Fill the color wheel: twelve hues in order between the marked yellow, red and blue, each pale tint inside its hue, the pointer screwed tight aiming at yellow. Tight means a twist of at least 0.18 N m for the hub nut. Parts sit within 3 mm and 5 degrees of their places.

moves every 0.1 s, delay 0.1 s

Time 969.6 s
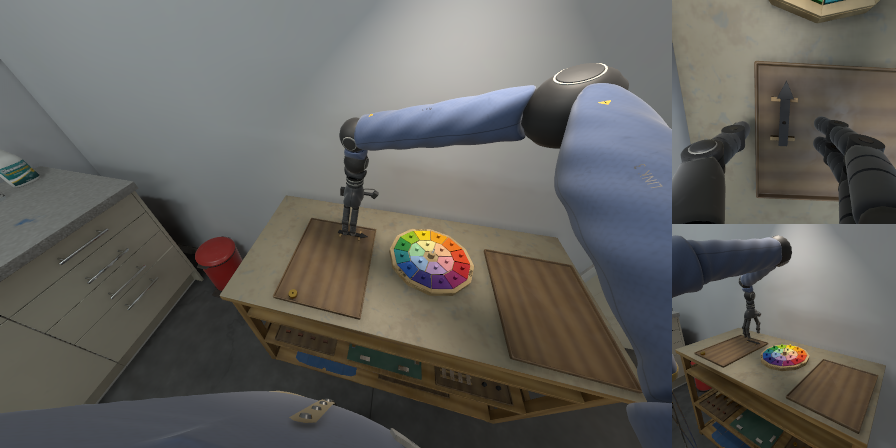C545 R516656410500600500474500403109t500431683i515560685m485564684e593531344

Rt500485495i500522494m500518495
Rt500492497
Rt500495498
R499500499t500506499i500495499m500494499
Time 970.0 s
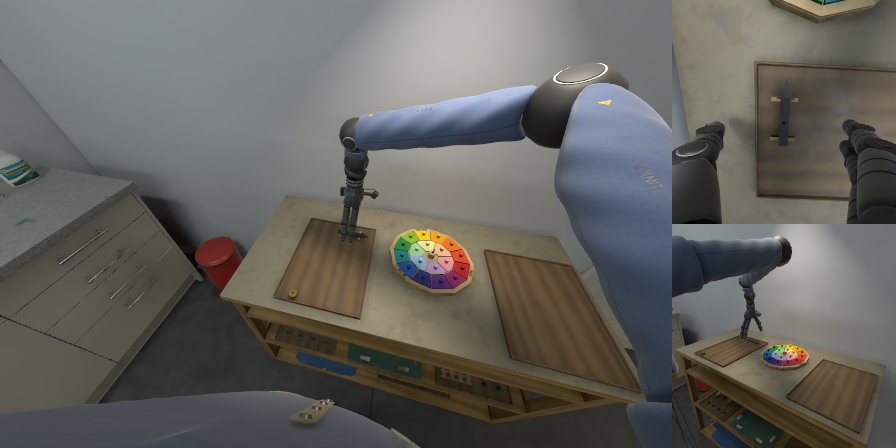C545 R516656410500600500474500403152t500408677i515589679m485589679e593531344

R498504500t500512499i500490499m500489499
R498507500i500490499m500490499
R498508500t500510499i500490499m500489499
R499508500t500507500i500489500m500488500
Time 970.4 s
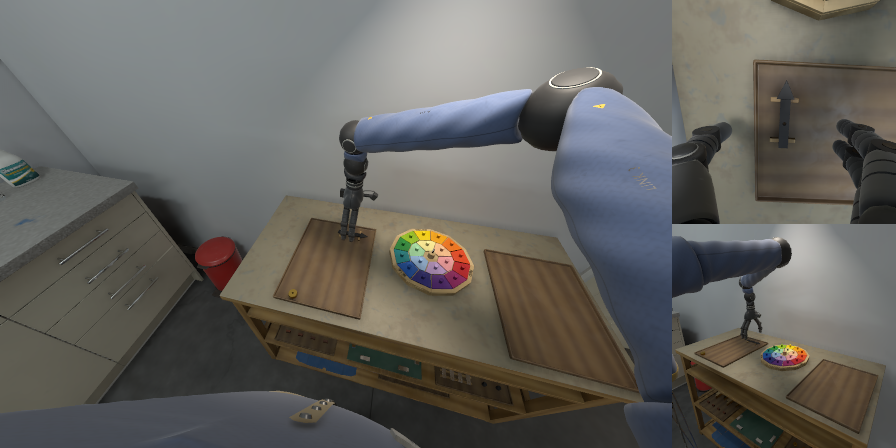C545 R515659410500600500474500403132t500421676i515576678m485576678e593533345

R499508500t500507500i500488500m500488500
R499507499t500506500i500488500m500487500
R499506499t500507500i500488500m500488500
R499506499t500507500i500488500m500488500
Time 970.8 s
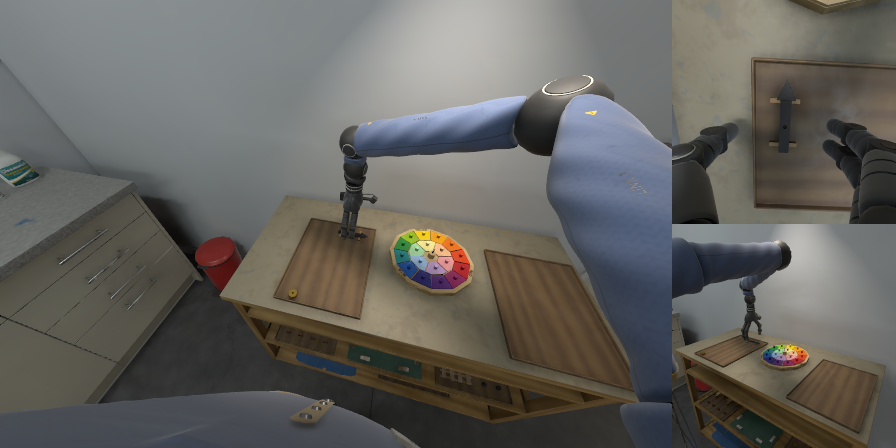C545 R515662410500600500474500403111t500429677i515563678m485562678e593535345

R498506499t500508500i500488500m500488500
R498505499500500500500t500509500i500488499m500488497
R499504500t500509500i500488493m500488492
R499504500t500510500i500488488m500487486
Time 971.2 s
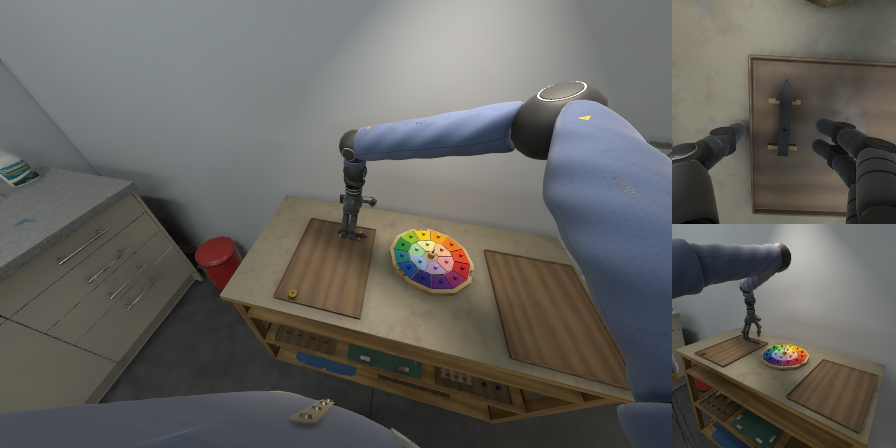C545 R515665410500600500474500403086t500439677i515548677m485547676e592537345

R499503499t500510500i500487484m500487486
R499501499t500510498i500489488m500489490
R499500499t500512491i500490494m500490496
Rt500512486i500492499
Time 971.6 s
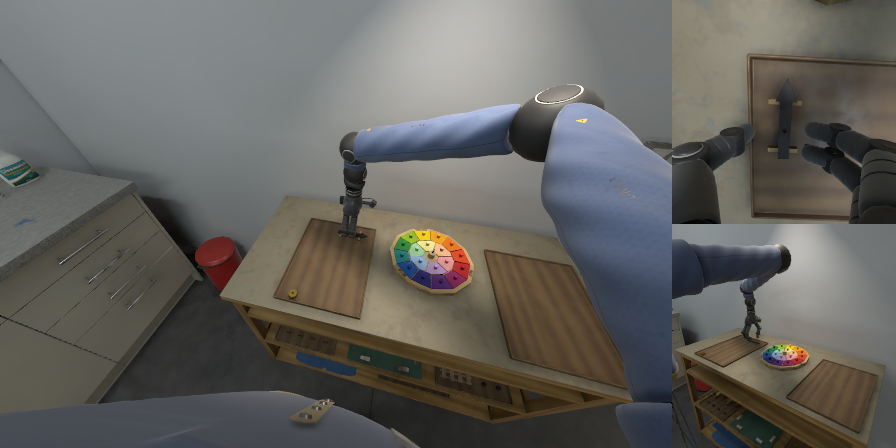C545 R515666410500600500474500403054t500454674i515531660m485530660e592538345

Rt500512485i500495500m500495500
R499499500t500510490i500497500
Rt500508496
Rt500506499
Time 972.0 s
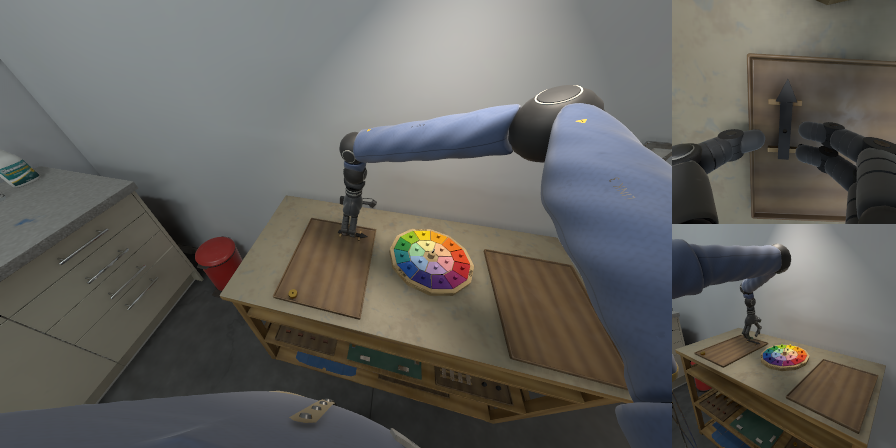C545 R515666410500600500474500403034t500468659i515526660m485525660e592538345

Rt500505500
Rt500499500i500498499m500499499
R499500499t500502500i500499500m500500499
R499504499
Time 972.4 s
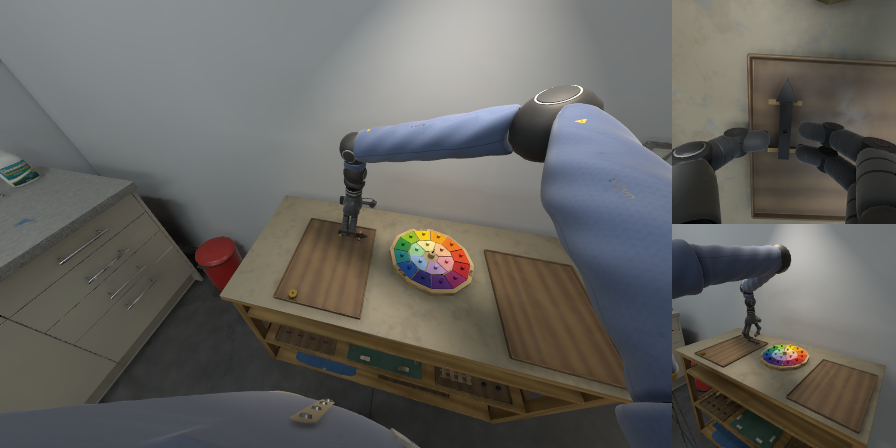C545 R515666410500600500474500403031t500471659i515525660m485525660e592538345

R499508498m500501500
R499510498500499500500
R499510497
R499509497
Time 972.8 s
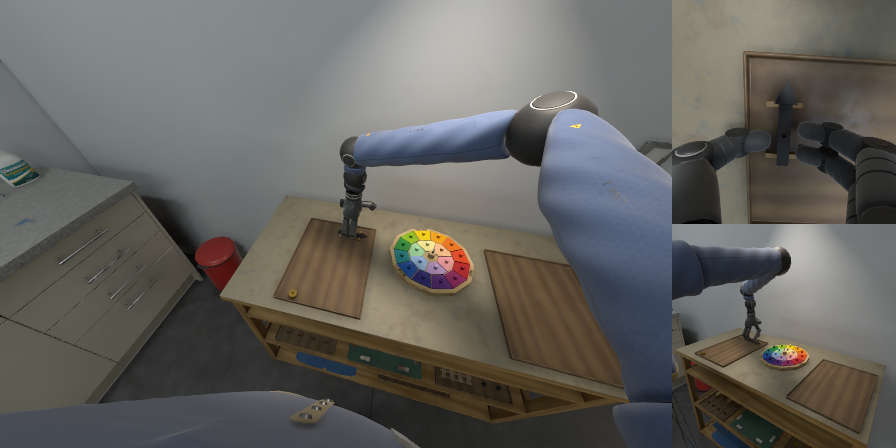C545 R515670410500600500475500403029t500473659i515525660m485525660e592540346

R499508498
R499507499
R498506499
R498503500
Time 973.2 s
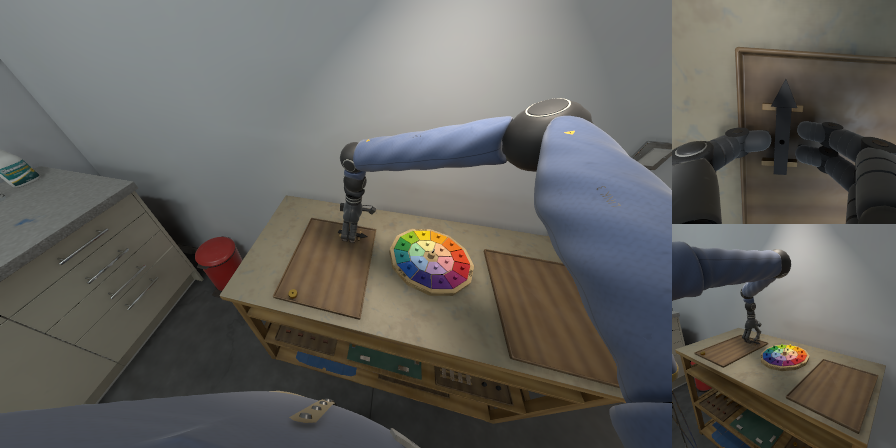C545 R515674409500600500475500403029t500473659i515525660m485525660e592543346

R499501500
hold
R499500499
hold
hold
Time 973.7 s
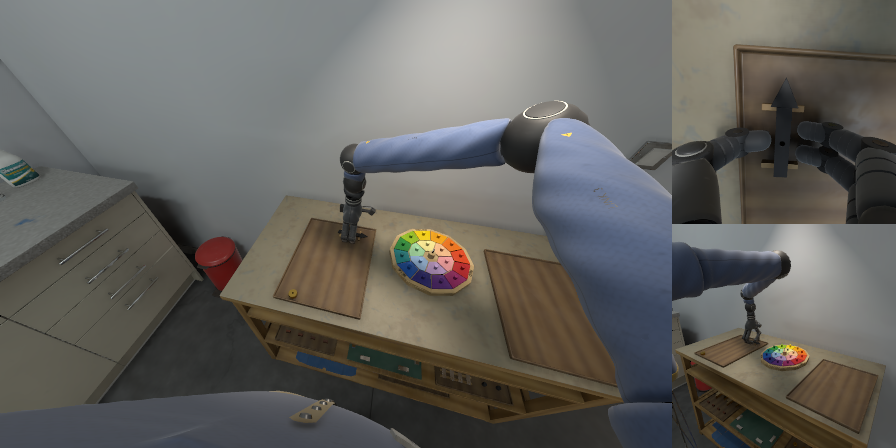C545 R515675409500600500475500403029t500473659i515525660m485525660e592544346

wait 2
R499500499
hold
R499500500
R499500500
R499500499
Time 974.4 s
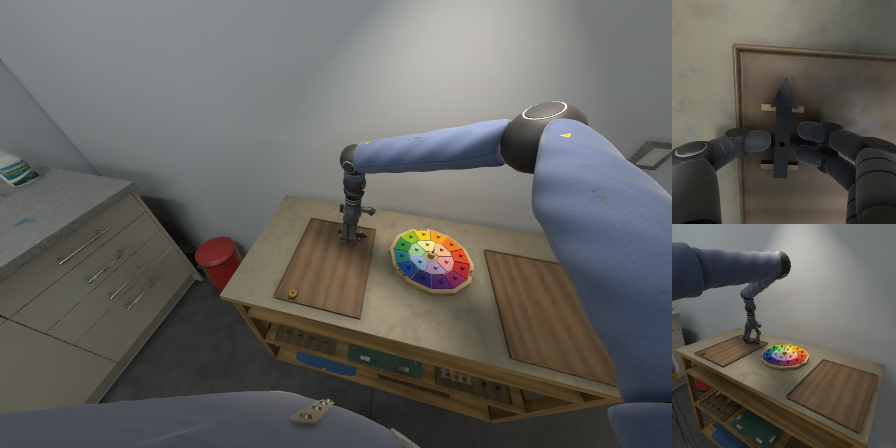C545 R515676409500600500475500403029t500473659i515525660m485525660e592544346

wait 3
Rt500502499i500498499m500499500
R499499499t500502500i500497500m500498501
Rt500501499i500499499m500499500
Rt500502499i500498499m500498499
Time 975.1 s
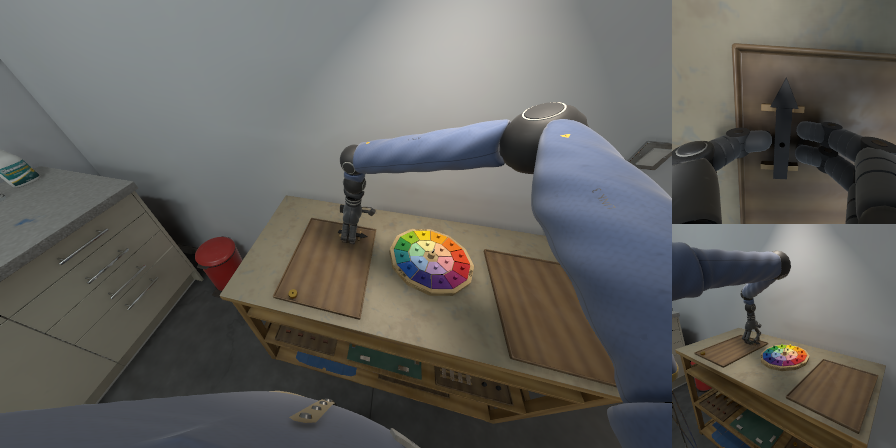C545 R515676409500600500475500403026t500475658i515523660m485524660e592545346

R499500499t500499500i500499500m500499500
Rt500501500i500498500m500498500
R499500499t500503500i500498500m500498500
R499500499t500500501i500500501m500500501
R499501499t500500501i500501501
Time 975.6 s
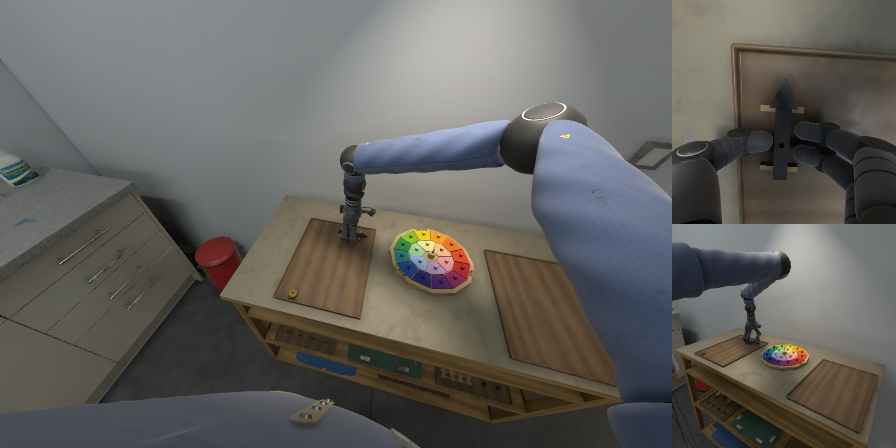C545 R515676409500600500475500403022t500477658i515521659m485522660e592545346

hold
hold
Rm500500499
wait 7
Rt500505500i500495500m500496500
R499500499
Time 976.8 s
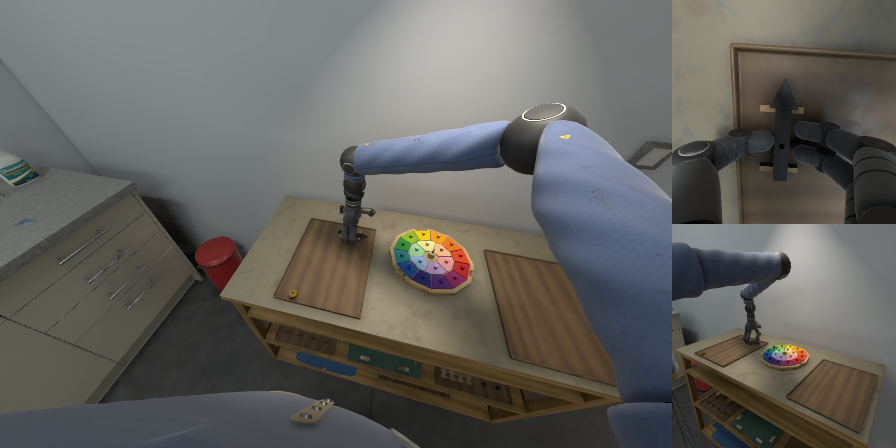C545 R515677409500600500475500403023t500477659i515522660m485522660e592545346

Ri500495500m500496501
Rt500499500i500499500m500496500
Rt500499499m500500499
Rt500502499i500498499m500499499
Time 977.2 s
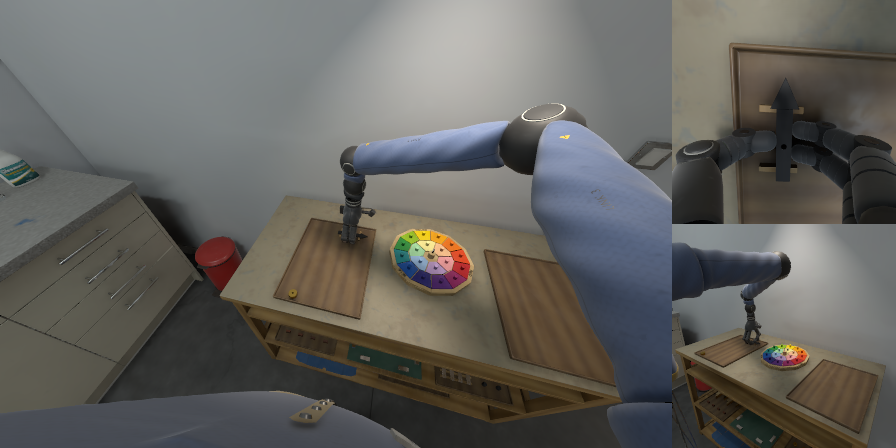C545 R515677409500600500475500403016t500480659i515518660m485519660e592545346

R499500499t500503498
Rt500504499i500497499m500498500
Rm500498499
R499500500
